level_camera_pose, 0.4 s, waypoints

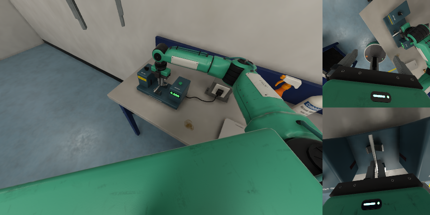R -2 511 539, 0 100 0, 84 -1 -54, 9. L -187 136 420, 0 100 0, 98 0 21, 110. Camera 608, 0 83 56, 100 0 0
R500628385500600500584499446009 L453534355500600500598500521110

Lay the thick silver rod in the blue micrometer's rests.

R500628385501600499584499446000
